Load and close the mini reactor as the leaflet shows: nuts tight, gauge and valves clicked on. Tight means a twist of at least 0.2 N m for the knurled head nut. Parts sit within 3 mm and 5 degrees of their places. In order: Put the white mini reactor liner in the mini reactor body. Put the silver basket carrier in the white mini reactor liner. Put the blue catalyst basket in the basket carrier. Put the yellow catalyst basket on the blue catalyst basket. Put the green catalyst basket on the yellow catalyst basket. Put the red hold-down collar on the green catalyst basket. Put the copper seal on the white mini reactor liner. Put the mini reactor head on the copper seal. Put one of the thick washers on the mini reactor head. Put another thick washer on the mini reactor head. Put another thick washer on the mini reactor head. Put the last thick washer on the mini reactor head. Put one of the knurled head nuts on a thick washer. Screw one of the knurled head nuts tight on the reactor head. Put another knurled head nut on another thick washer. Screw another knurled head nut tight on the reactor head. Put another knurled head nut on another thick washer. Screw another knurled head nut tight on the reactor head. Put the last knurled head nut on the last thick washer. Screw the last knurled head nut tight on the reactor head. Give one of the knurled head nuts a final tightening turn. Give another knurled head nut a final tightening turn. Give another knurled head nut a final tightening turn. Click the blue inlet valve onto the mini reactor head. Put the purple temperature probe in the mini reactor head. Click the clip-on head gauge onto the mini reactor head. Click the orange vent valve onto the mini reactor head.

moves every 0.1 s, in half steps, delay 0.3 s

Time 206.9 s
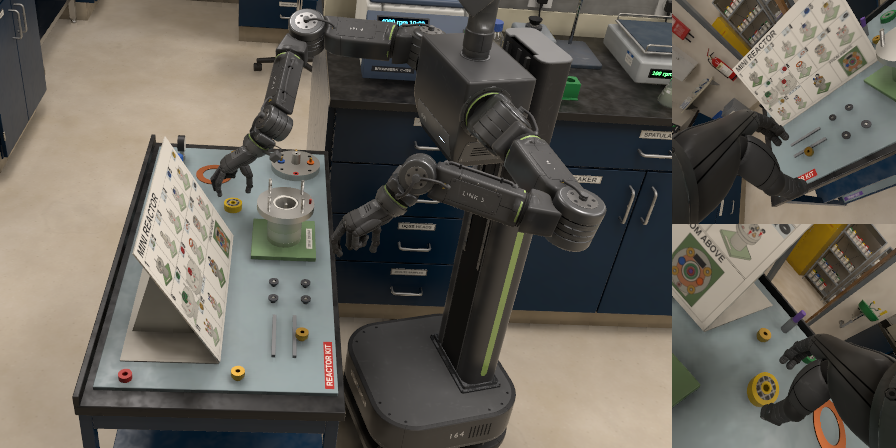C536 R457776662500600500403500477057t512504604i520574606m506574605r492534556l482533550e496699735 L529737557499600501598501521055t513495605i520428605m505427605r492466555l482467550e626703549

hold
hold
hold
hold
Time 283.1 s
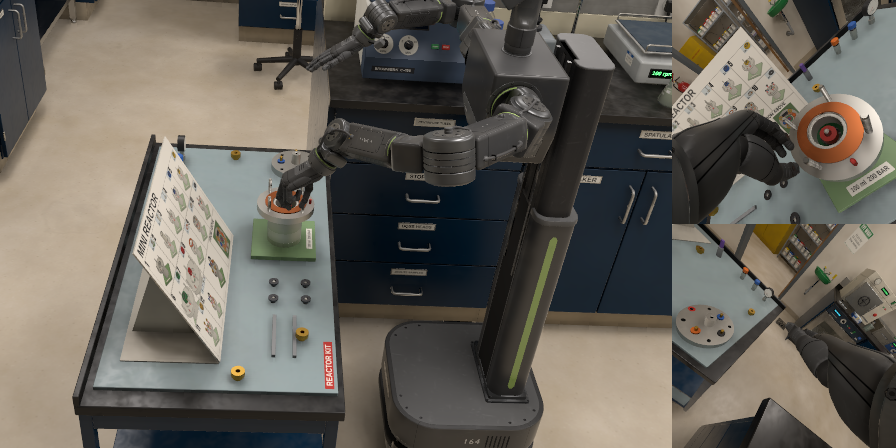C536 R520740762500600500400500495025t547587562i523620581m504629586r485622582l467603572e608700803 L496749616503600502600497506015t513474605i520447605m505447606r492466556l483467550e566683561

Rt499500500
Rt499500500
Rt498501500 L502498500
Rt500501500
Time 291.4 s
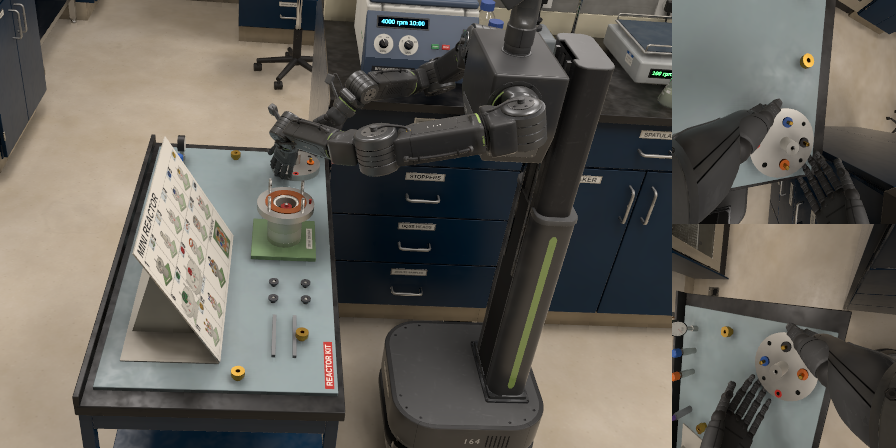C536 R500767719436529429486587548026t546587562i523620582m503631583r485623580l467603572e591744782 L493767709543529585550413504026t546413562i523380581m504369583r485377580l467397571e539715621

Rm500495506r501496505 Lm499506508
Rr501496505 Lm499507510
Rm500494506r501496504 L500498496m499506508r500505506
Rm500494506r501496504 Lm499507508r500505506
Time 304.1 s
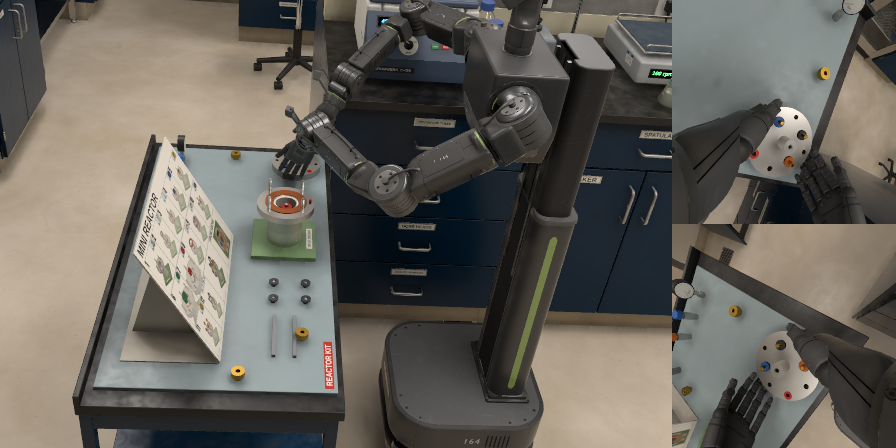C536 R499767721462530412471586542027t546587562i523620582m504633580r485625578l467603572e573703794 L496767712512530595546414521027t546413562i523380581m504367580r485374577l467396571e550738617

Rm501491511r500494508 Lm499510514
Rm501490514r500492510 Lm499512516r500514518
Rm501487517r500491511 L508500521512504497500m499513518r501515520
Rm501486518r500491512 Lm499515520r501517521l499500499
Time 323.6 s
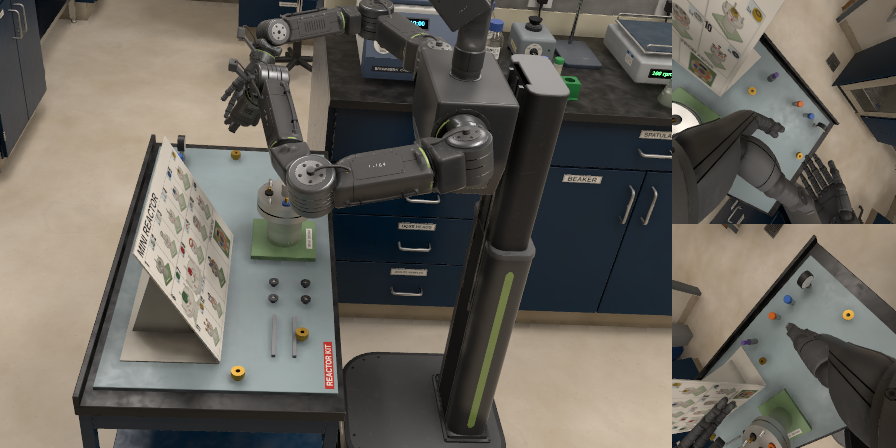C536 R459729689494529404459586529024t546587562i523620582m504626589r485622582l467603572e541694757 L460718665484529594537413533081t512509603i520412605m505410605r491466555l482467550e505708566

R528500531536468512500m500499500 L539518431473544507500t500488500i500511500m500512500e518444440
R527500529536466512500m500503496 L539520431473544509500t500494500i500512500m500512500e517456450
R529500529536466512500 L539520433473546511500t500496500i500507500m500507500e519460452
R529502529534468514500e502496500 L541524433475546511500i500505500m500505500e521464455
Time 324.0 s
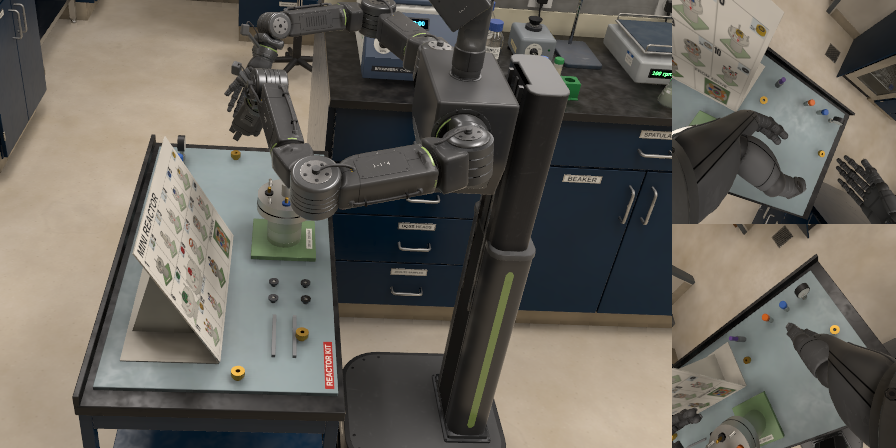C536 R463729694506545411450579536024t546587562i523620582m504626589r485622582l467603572e542693758 L465721655502541591547419535051t512490604i520427605m505426605r491466555l482467550e507702557

R529502529534468514500m500503496 L541522433475544513500i500501500m500501500e522468457
R529504529532468517500m500499500 L541524433475544513500t501494499i500504499m500503499r500499498l500500498e524468457
R531504527532466517500m500502497 L541526435475544515500t501500500i500501500m500501500r500499500l500501500e524468461
R531504527532466519500m500503496 L539528435478544517500t501497500i500503500m500503500r500500499
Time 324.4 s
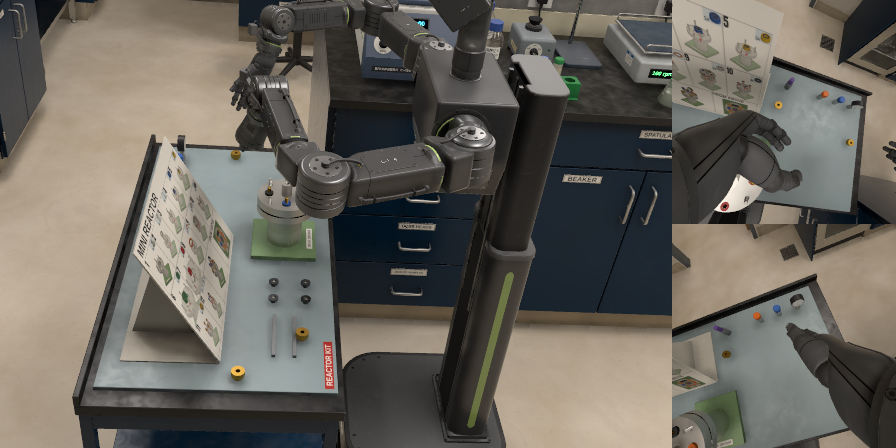C536 R467730700518562423437567539024t546587562i523620582m504626589r485622582l467603572e543692758 L472725645520554582560427533033t512483604i520437605m505437605r491466555l482467550e510695549

R531506529532468519500 L539528437478546517500t500502501i500500501m500500501r500500501l500500501
R529504527532468519500 L539528437478546519500
R531506527530468519500m500503496 L542530439478544519500i500499500r500500501
R531506527530466521500 L542532439480544520500
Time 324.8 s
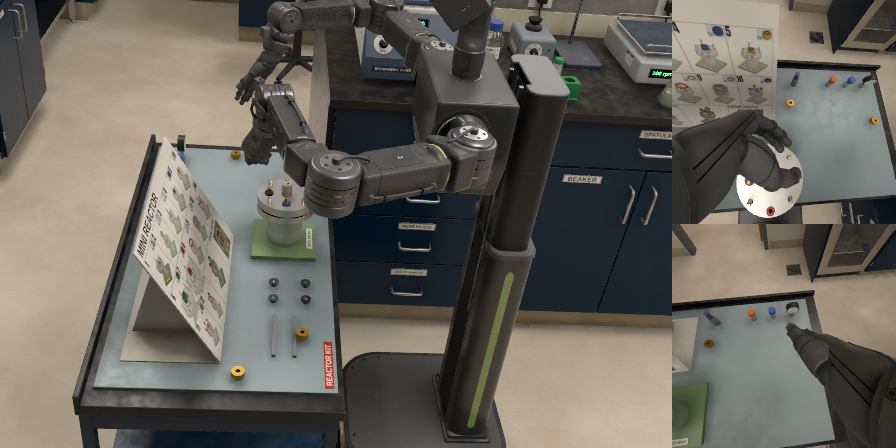C536 R472732705524576440425554538023t546587562i523620582m504625590r485622582l467603572e547691760 L479730634534566567573437526028t513481604i520440605m505439605r492466555l482468550e514690542

R531508527531466523500 L542536439482544520500
R531510527529468523500 L542536439482544522500
R531510527529468523500 L542538441484544522500
R533512527527468523500 L540540443484544524500
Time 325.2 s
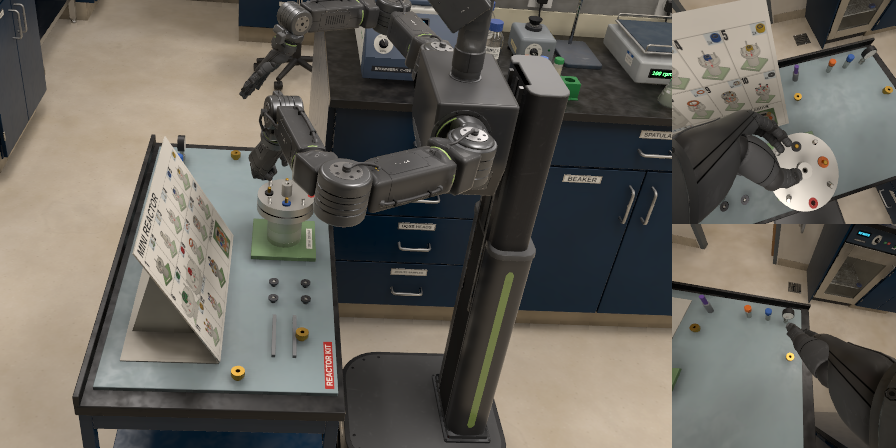C536 R476733710524587458413539531023t546587562i523620582m504626589r485622582l467603572e552692761 L485735624540577549584447514030t513482605i520440606m505439606r492466555l482467550e519690535

R533512527527468523500 L540544443484544524500
R533514527527468525500 L540546445486544524500e546510457
R531514527527468525500e541504506 L540548445487544526500e550514458
R531514527525468525500e537500504 L539550448489544525500e554524458
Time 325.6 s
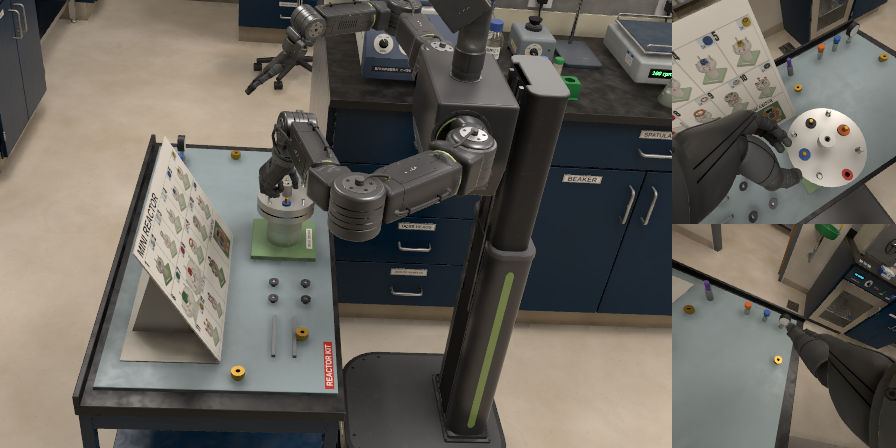C536 R481735716518596476405523519024t546587562i523620582m504626589r485622582l467603572e559693763 L491741614540586532591459496030t513482605i520440605m505439606r492466555l482467550e525692528

R529514523523470524500m500499500e563506501 L539554450491544527500
R522510518m500503496e548504499 L535556452493544527500
R513506509507488509500e528504499 L535560454493544527500
R506502503502496504500e510502497 L532564458493544527500
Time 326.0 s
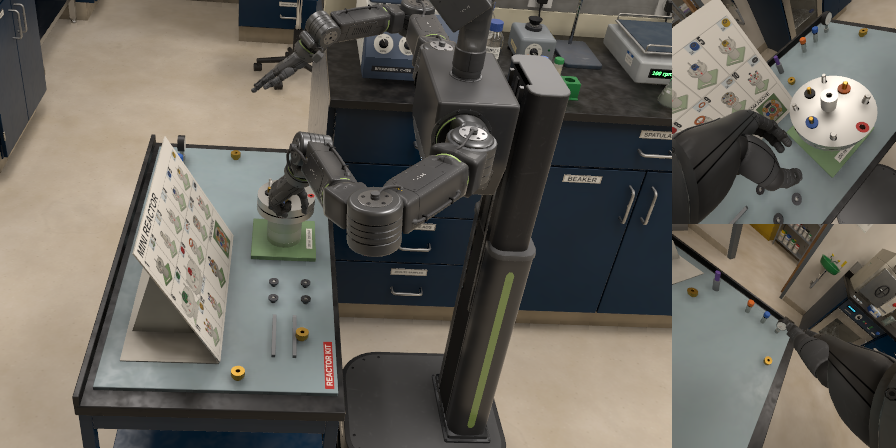C536 R485738721507600493400508504024t546587562i523620582m504626589r485622582l467603572e569694765 L497749604533593516593471476030t513482605i520440605m505439606r492466555l482467550e533695521

Rm500503496e502500498 L528568463495544527500
L525572469497544526500
Rm500499500 L523574475499544528500
Rm500503497 L518572482499542526500
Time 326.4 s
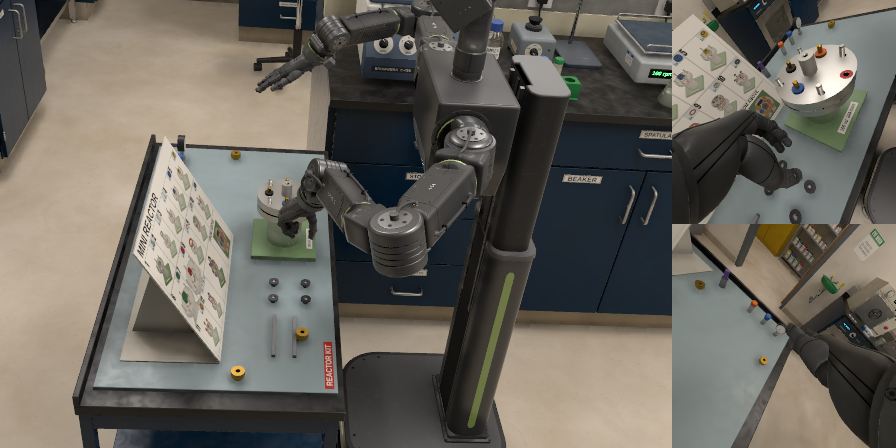C536 R488739723500600500400500495024t546587562i523620582m504626589r485622582l467603572e575695765 L502759597521598505588483455030t513482605i520440605m505439606r492466555l482467550e543700515

L514566484501536524500
L509546491500526516500
Rm500500499
Rm500500499
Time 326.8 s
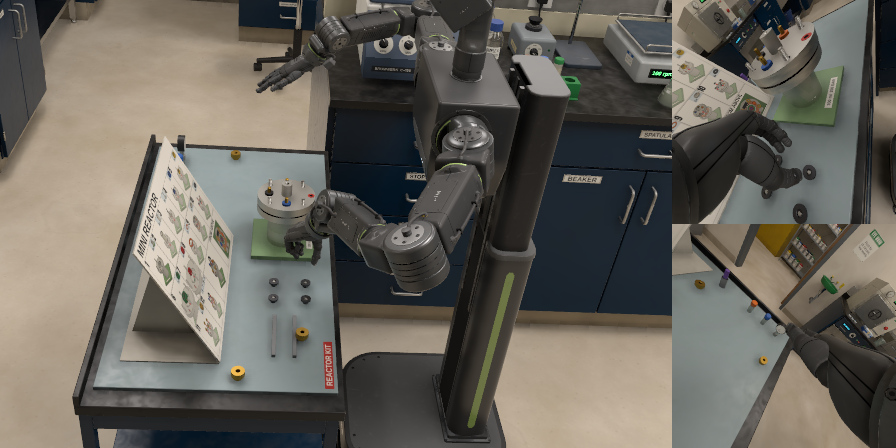C536 R488739723500600500400500495023t546587562i523620582m504625590r485622582l467603572e575695765 L505771592507600501576495435030t513482605i520440605m505439606r492466555l482467550e550704512

Rm500500499
Rm500503496
Rm500503496
hold
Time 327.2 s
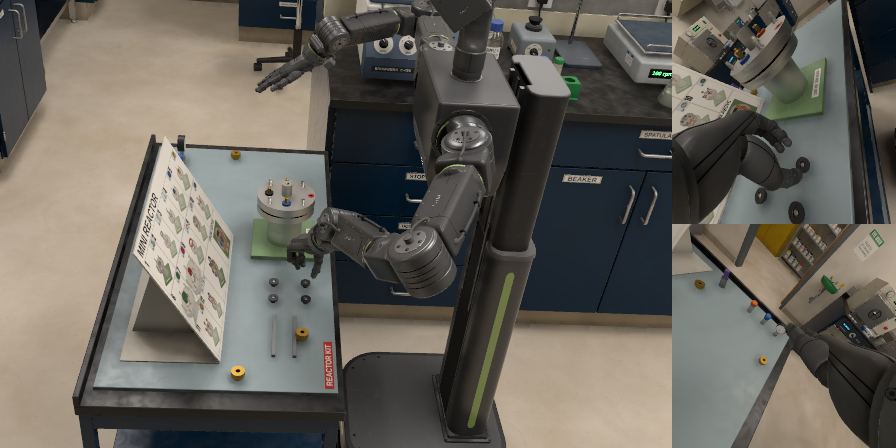C536 R487739723500600500400500495024t546587562i523620582m504626589r485622582l467603572e575695765 L505777591500600500568500427030t513482605i520440605m505439606r492466555l482467550e552706511

hold
L502500500
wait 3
L502510500
L502522498
L502534498
Rm500499500 L502538498
Rm500503496 L502536500
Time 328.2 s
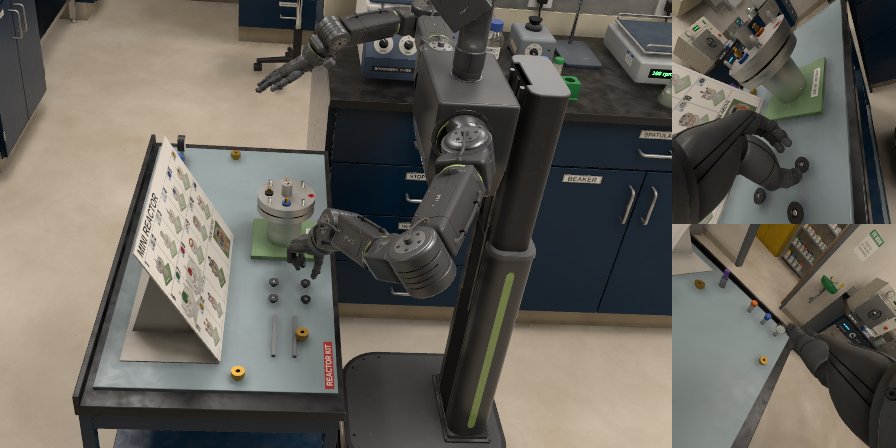C536 R488739723500600500400500495024t546587562i523620582m504626589r485622582l467603572e575695765 L505777591500600500568500427030t513482605i520440605m505439606r492466555l482467550e552706511

L502530500
hold
Rm500503496
Rm500499500 L502502500
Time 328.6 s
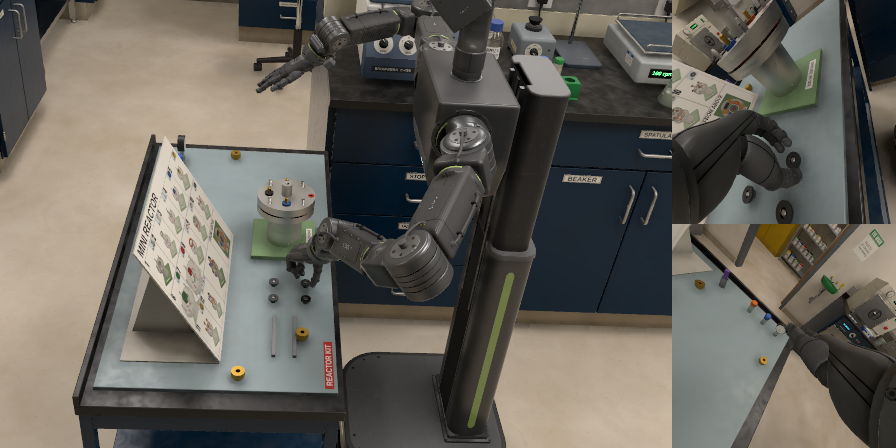C536 R487739723500600500400500495023t546587562i523620582m504625590r485622582l467603572e575695765 L505783591500600500568500427030t513482605i520440605m505439606r492466555l482467550e551708512

Rm500502497 Lt500496500i500503500m500503500
Rm500503496 Lt500494500i500505500m500506500
Lt500494500i500505500
Lt500495500i500505500m500506500
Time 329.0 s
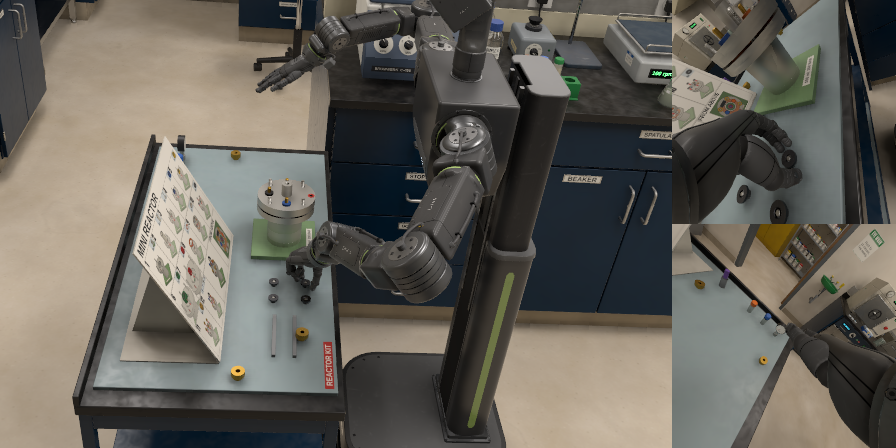C536 R488739723500600500400500495023t546587562i523620582m504625591r485622582l467603572e575695765 L505785591500600500568500427030t513482605i520440605m505439606r492466555l482467550e551710513

Rm500503496 Lt500495500i500505500m500506500
Lt499500500i500506500m500501500
Lt500495498i500502499m500503498
Lt501486495i499505498m500506497r500500498l501500499
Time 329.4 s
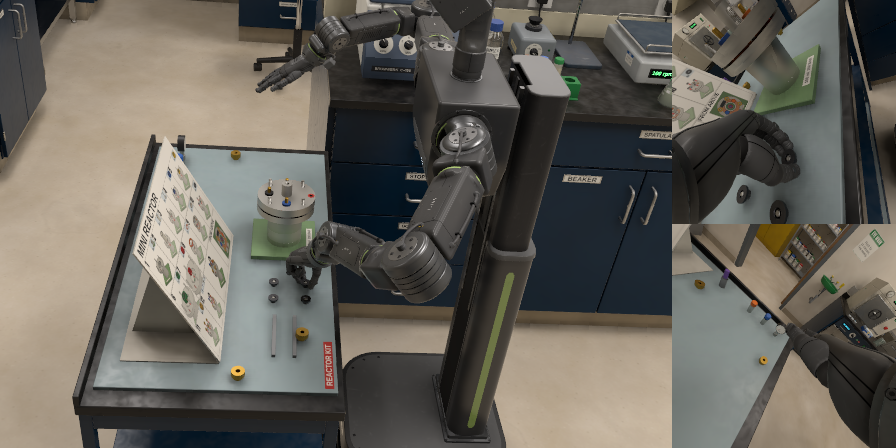C536 R487739723500600500400500495023t546587562i523620582m504626590r485622582l467603572e575695765 L505785591500600500568500427018t513476605i520446606m505446606r492466555l482467550e551710513

Lt503479493i499507497m500509496l501500498
Lt502484495i499506498m500507497r500500497
Lt501486496m500508497l501500498
Lr500500498l501500498
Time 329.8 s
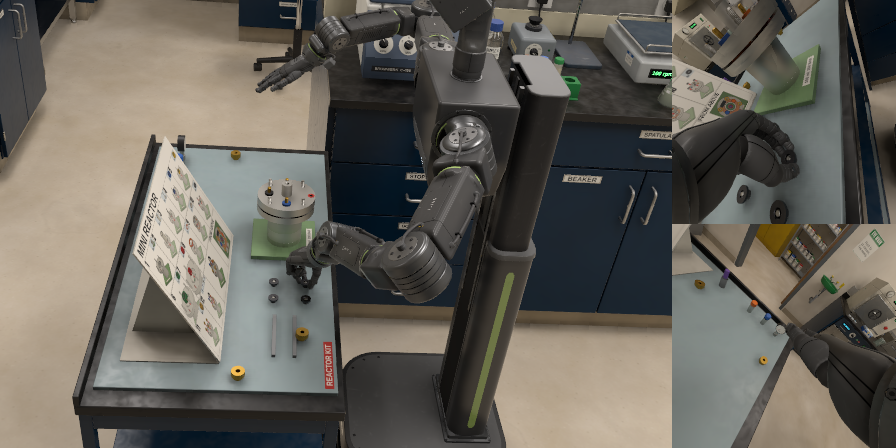C536 R487739723500600500400500495023t546587562i523620582m504626589r485622582l467603572e575695765 L505785591500600500568500427015t513474604i520448605m505447605r492466554l482467549e551710513

Lr500500498l500500498
hold
Lr500500498l500500498
Rm500499500
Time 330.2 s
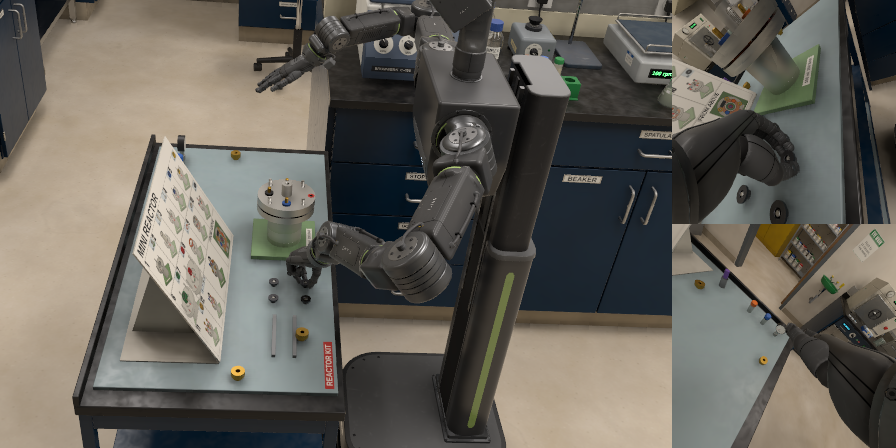C536 R488739723500600500400500495024t546587562i523620582m504626589r485622582l467603572e575695765 L505785591500600500568500427013t514473604i520448605m506446605r492466552l483467547e551710513

Rm500503496 Lr500500498l500499498
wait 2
Rm500503496 L502484500r500499499l500499499
L500466502500504500500
Rm500499500 L499438510500514502500e495462494
Rm500503497 L498416520500526500500e486454500
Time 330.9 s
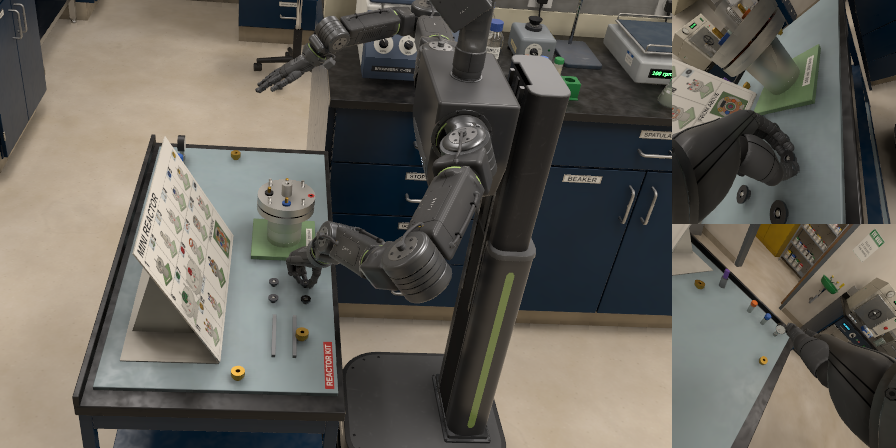C536 R488739723500600500400500495024t546587562i523620582m504626589r485622582l467603572e575695765 L505785591500600500568500427013t514473604i520448605m506446606r492466549l482466544e551710513

L498392534500538500500m499509496r500499499e478442500
L497378545500546500500t500485495e469442507
Rm500500499 L496370555500550500500t500483494i499506498m499510496e455436515
Rm500500499 L493372563500550500500t500481493i499507497m499511495r499499499
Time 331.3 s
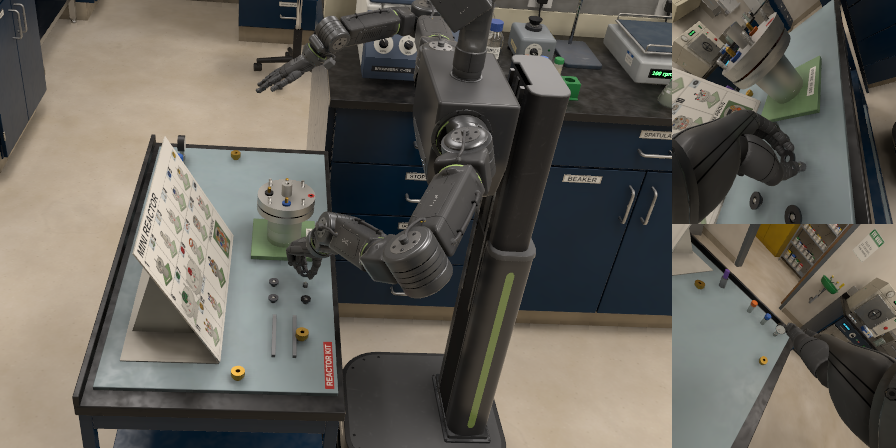C536 R488739723500600500400500495023t546587562i523620582m504625590r485622582l467603572e575695765 L505777592500600500563500423013t514473604i520448605m506446606r492465548l482465543e550705512

Rm500500499 L492382575500550500500i499508497
Rm500503496 L491396583502548498500t501481493
Rm500503496 L491428587502544498500i499507498
L491462585502538498500
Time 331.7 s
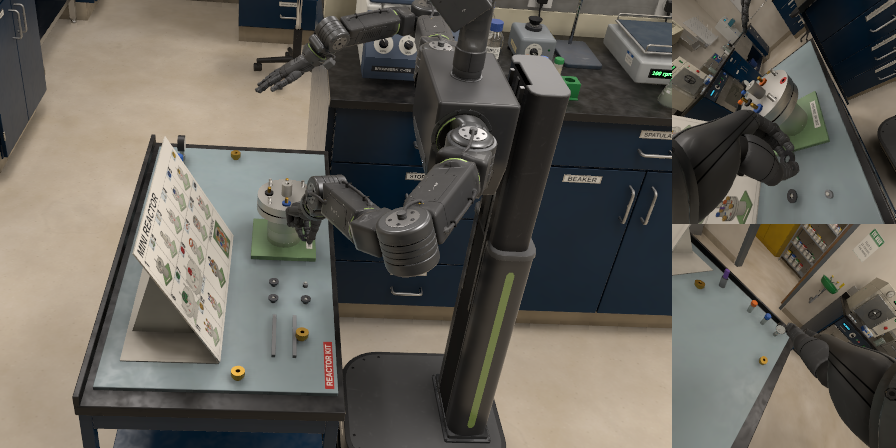C536 R488739723500600500400500495024t546587562i523620582m504626589r485622582l467603572e575695765 L504758600499600500542500409013t513473604i520449605m505447605r492464547l482465543e544696514

L494498575502532500500
L495522561502528500500
L498524536
L500516518
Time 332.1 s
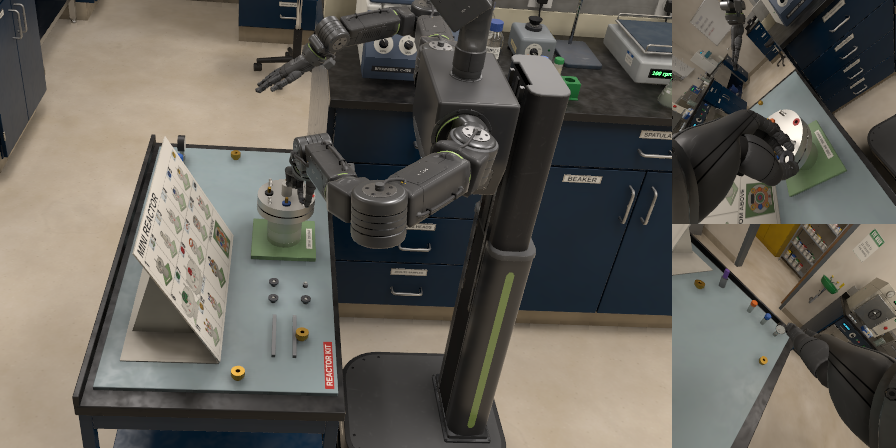C536 R487740723500600500400500495024t546587562i523620582m504626589r485622582l467603572e575695765 L502744614500600500518500402012t513473604i520449605m504447605r491464547l482465543e531690523

L503506506500504502500t501484494i499505498m501510496
Lt500487496i499504499m501509497
hold
Rm500499500
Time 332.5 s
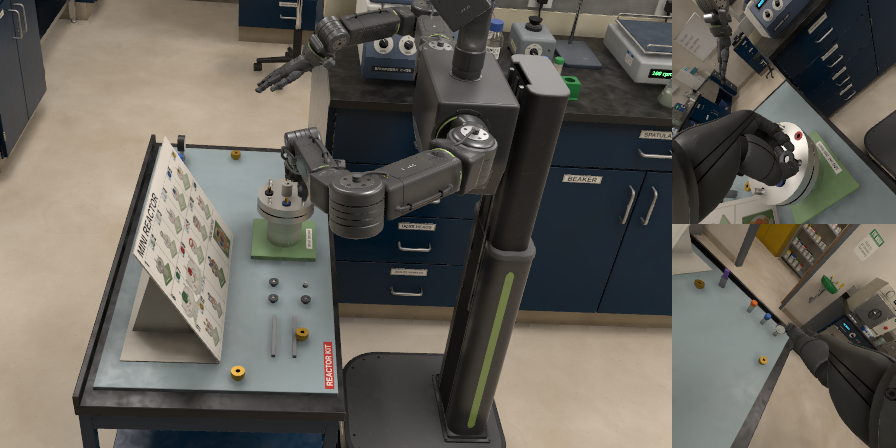C536 R487740723500600500400500495024t546587562i523620582m504626589r485622582l467603572e575695765 L501747622500600500506500400012t513473604i520449605m504447605r491464547l482465543e524691529

R502498498m500503496 L502500496
L503500492
L505500491
Rm500503496
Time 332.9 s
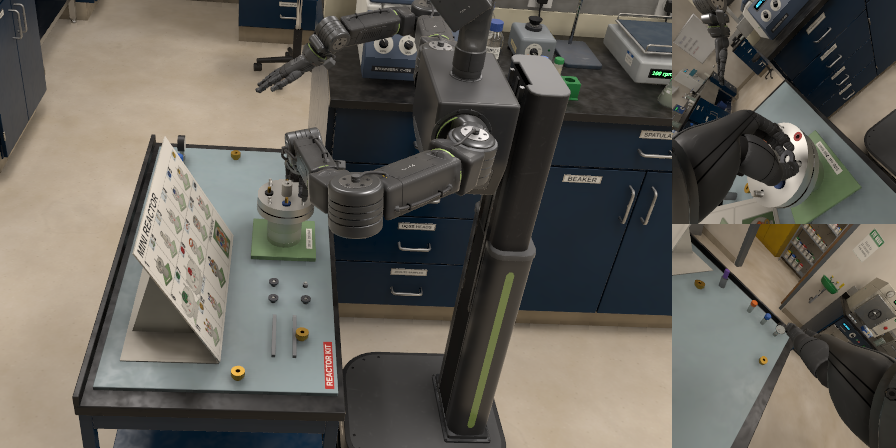C536 R488739723500600500400500495023t546587562i523620582m504625590r485622582l467603572e575695765 L501748622500600500505500400013t513473604i520449605m505446606r491464547l482465543e524692529

hold
Rm500499500
Rm500503497
hold
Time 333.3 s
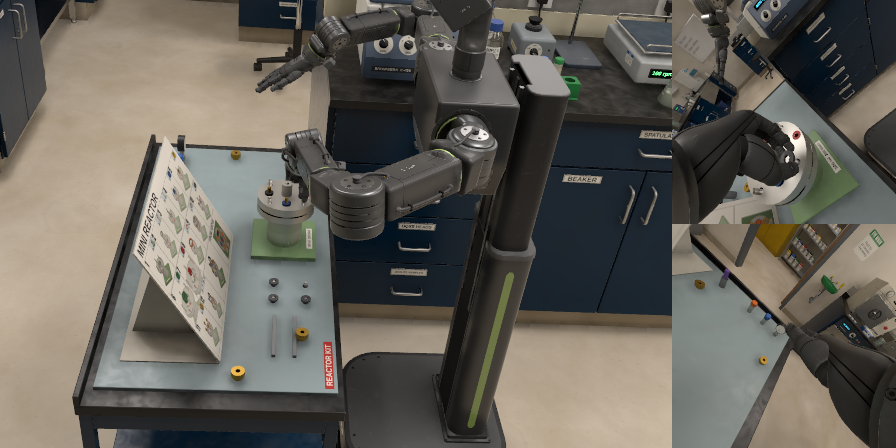C536 R488739723500600500400500495024t546587562i523620582m504626589r485622582l467603572e575695765 L501748621500600500505500400013t513473604i520449605m505446606r491464547l482465543e524692529

hold
Rm500500499
Rm500500499
Rm500500499 L502506500e496496504
Rm500503496 L502512500
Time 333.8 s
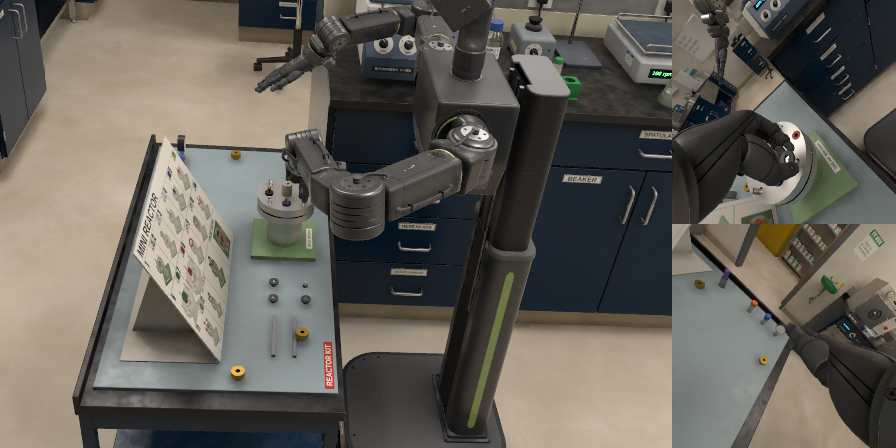C536 R487739723500600500400500495025t546587562i523620582m504628587r485622582l467603572e575695765 L501748621500600500505500400013t513473604i520449605m505446606r491464547l482465543e524692529

Rm500503496 L502518500
L502520498t501490497i499503499m500507497
L502516498t500497499i500501500m500503499
Lt500501500i500499500m500499500
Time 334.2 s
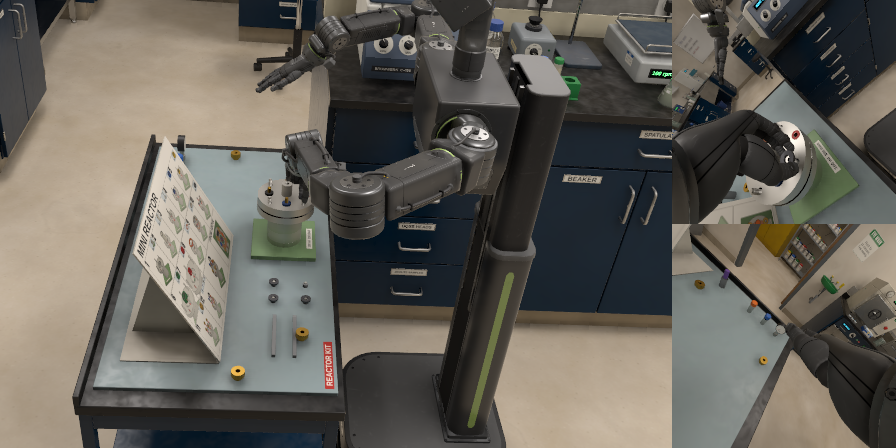C536 R488739723500600500400500495023t546587562i523620582m504626590r485622582l467603572e575694765 L501749621500600500505500400013t513473604i520449605m505446606r491464547l482465543e524691529

Lt500501500i500499500
Lt500501500i500498500m500498500
Lt500502500i500497500m500498500
Lt500505500i500495500m500495500r500501501l500500501
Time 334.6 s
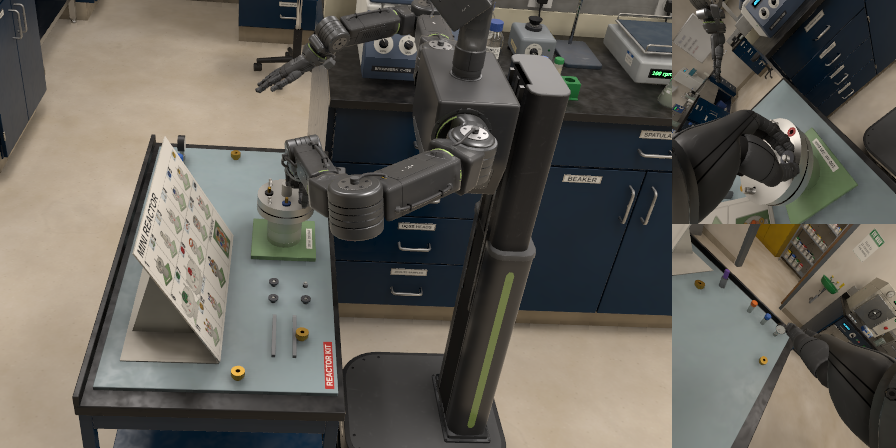C536 R487739723500600500400500495024t546587562i523620582m504626589r485622582l467603572e575694765 L501751621500600500505500400016t513475604i520448605m506446606r491464547l482465543e524693529

Li500495500m500496499l501502502
Lm500498499r500502505l501502504
Rm500499500 Lr500501504l500501503
Rm500503496 Ll500500502
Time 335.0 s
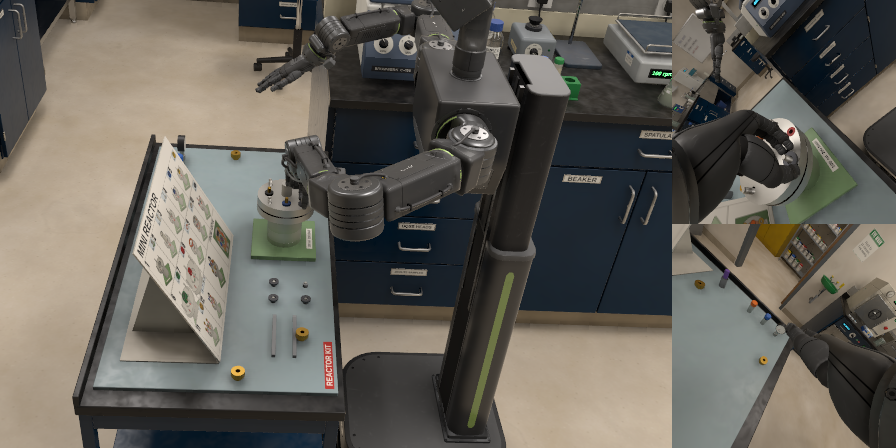C536 R488739723500600500400500495024t546587562i523620582m504626589r485622582l467603572e575694765 L501752621500600500505500400022t513478604i520445605m506442606r491464547l482465543e524693529

Lr500500502l500500501
Ll501500501
Rm500503496 Lr500500502l500500501
Rm500499500 Ll500500501
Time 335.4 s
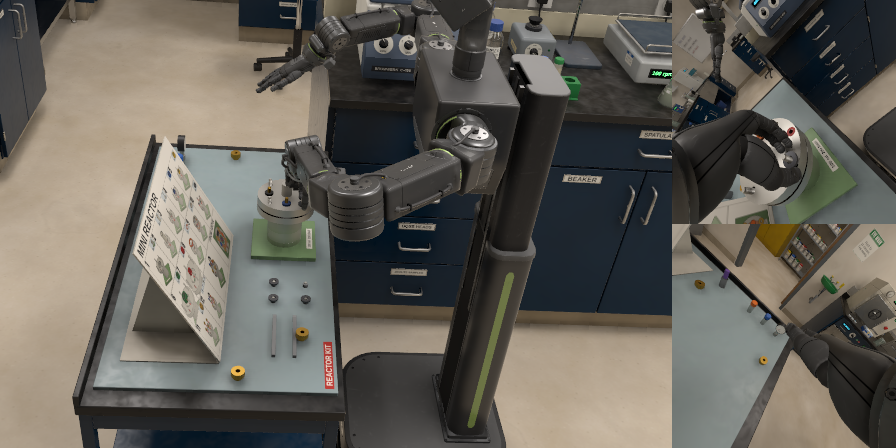C536 R488739723500600500400500495023t546587562i523620582m504625590r485622582l467603572e575694765 L501752621500600500505500400027t513481604i520441605m506440605r491466551l482467547e524693529

Rm500502497 Lr500500502l500500501
Rm500503496 Ll501500501
Ll501500501
Lr500500501l500500501
Rm500503496 L504488498l500500501
L504468498500498500500
